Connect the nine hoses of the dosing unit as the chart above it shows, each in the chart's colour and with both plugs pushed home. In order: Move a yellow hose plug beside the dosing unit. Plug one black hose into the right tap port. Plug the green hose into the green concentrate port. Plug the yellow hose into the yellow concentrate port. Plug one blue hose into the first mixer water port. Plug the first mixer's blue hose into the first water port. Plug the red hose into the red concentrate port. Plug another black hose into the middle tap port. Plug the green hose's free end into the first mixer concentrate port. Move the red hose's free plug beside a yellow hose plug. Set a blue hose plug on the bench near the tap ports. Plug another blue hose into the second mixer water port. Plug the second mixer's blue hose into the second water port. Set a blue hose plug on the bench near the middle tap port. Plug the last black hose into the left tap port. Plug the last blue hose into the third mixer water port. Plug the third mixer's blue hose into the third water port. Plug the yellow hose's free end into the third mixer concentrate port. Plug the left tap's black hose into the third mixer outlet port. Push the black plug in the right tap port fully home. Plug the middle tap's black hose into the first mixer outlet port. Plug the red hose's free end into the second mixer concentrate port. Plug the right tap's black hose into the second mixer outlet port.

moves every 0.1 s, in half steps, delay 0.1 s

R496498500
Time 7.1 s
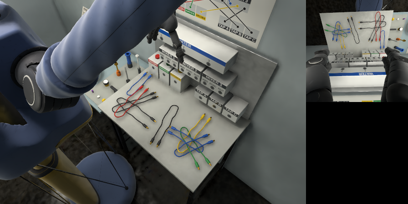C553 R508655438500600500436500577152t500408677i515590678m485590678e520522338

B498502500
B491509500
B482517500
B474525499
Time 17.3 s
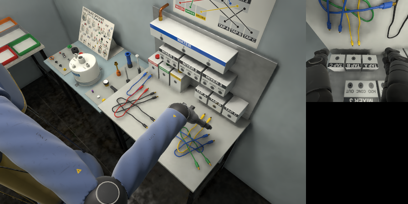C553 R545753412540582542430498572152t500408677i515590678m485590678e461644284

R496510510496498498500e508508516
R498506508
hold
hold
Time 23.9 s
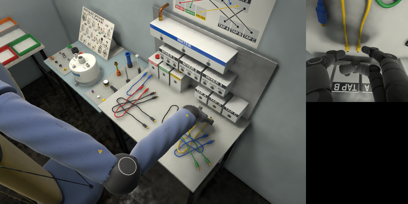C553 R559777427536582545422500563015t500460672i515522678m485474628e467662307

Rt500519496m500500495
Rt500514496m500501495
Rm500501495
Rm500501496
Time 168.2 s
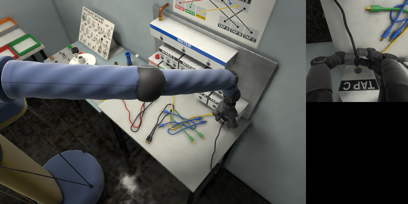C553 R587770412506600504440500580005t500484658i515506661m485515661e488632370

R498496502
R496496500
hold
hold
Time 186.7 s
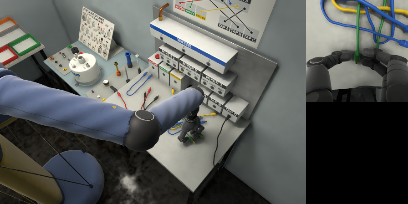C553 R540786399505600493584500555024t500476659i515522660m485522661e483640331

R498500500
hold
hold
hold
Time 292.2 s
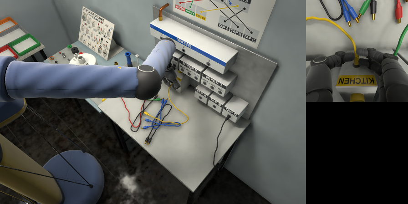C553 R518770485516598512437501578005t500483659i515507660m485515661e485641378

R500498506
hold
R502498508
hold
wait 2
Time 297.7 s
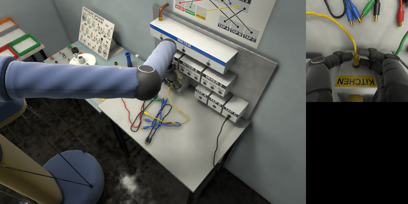C553 R519771485514598513432500573011t500479659i515509660m485516660e485641377

Rt500505498i500499499
Rt500505498i500498499
Rm500496499
Rt500506497i500497498m500495498
hold
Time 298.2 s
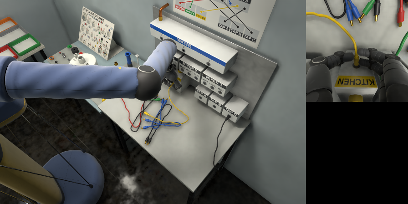C553 R519771485514598513432500573008t500481658i515510659m485515660e485641377

hold
Rt500505498i500496499
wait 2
R498496502
R502496504
R504496506
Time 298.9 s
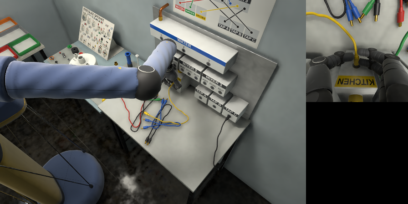C553 R519771485514598513432500573008t500482659i515509660m485515660e485641377

R504496508t500507497i500496498m500494498
Rt500508496i500495497m500493497
hold
hold
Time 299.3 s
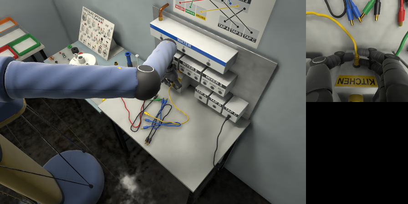C553 R519771485514598513432500573007t500482658i515509660m485515660e485641378

R504496508
hold
hold
R502496506
hold
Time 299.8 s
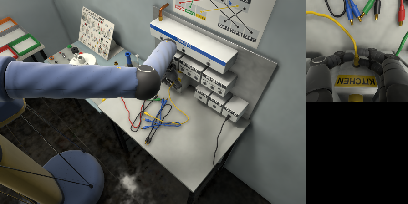C553 R519771486514598513432500573007t500482658i515509659m485515660e485641378

hold
hold
R504496508
hold
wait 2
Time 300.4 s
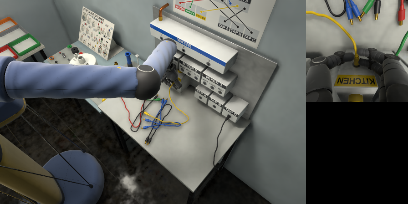C553 R520771486514598513432500573007t500482658i515509659m485515660e485641378

R504496508
hold
hold
R504496506
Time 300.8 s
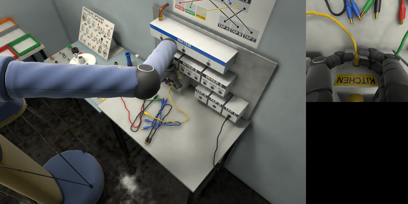C553 R520771486514598513432500573007t500482658i515509659m485515660e485641379

R504496508
R504496508
hold
R506496508
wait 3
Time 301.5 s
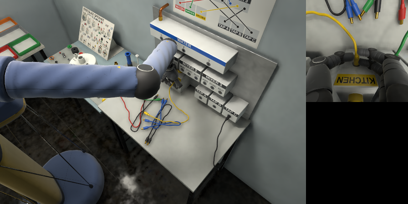C553 R520771486514598513431500573007t500482658i515509659m485515660e485641379

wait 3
R500496504
hold
hold
R500496504
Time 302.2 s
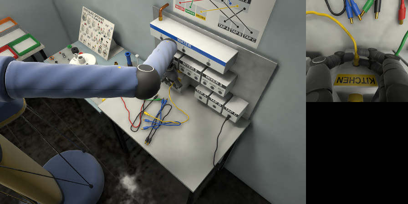C553 R520771486514598513432500573007t500482658i515509659m485514660e485641379

R498496502
R498496500
hold
hold
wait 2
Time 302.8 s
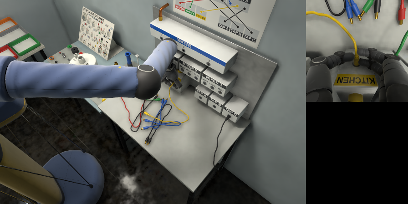C553 R520771486514598513432500573007t500482658i515509659m485515660e485641378

hold
Rt500506497i500497498m500495498
Rt500501499i500504500m500500499
Rt500495501i500511501m500507500
Rt500493501i500511500m500509500
Rt500492502i500511501m500509501
Rt500496500m500507501
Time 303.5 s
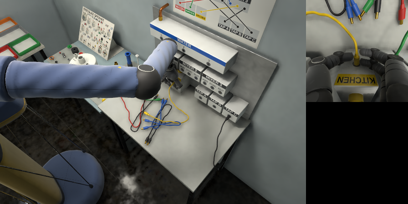C553 R520771486514598513432500573017t500478659i515517660m485519660e485641378

Rt500499499
Rm500503500
hold
Rm500501500
Rm500499500
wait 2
R494488498m500499500
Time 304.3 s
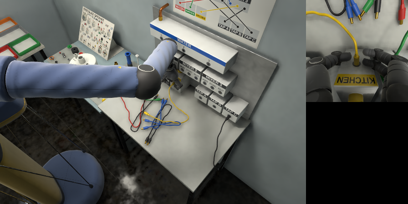C553 R520771486514598513432500573027t500475658i515523660m485525660e485641378

R490476494m500498500
R486464490
R480458486498498502500
R470452481498498506500
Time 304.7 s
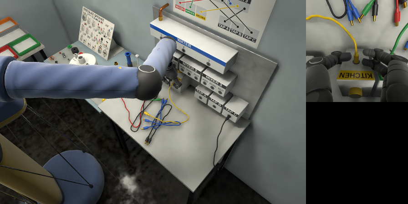C553 R518766485514598513431500573026t500475658i515523660m485524660e486639376

R458452479496496508500
R448458493496496508500
R442466511498496508500
R441478531498496508500e499494530
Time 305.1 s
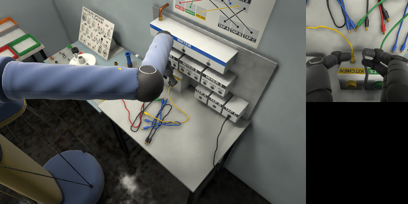C553 R509757482509599512430498571026t500475658i515523660m485524660e487635371

R441490545498496506500
R441494551498496504500
R439494551500496506500
R441490549500496506500
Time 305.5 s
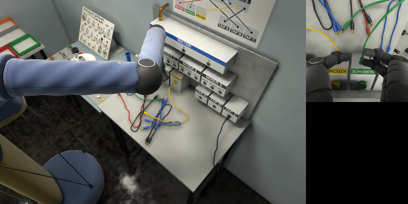C553 R497755491505599511428496569026t500475658i515523660m485524660e487635378

R441492547500496504500
R443496549500496504500e491506550
R445502551500496504500
R449514549502496506500
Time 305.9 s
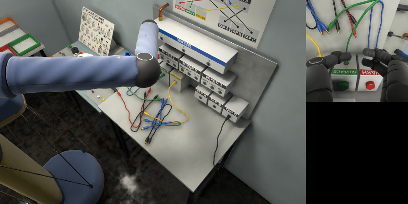C553 R485755502501599512426493567026t500475658i515523660m485524660e485636387

R453528543502496506500
R461534537504496504500
R471530531
R478524522
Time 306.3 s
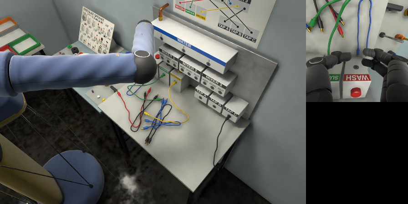C553 R476761510497599513424489565026t500475658i515523660m485524660e482641396

R484514516502500502500
R490506508
R494500502
R496498500
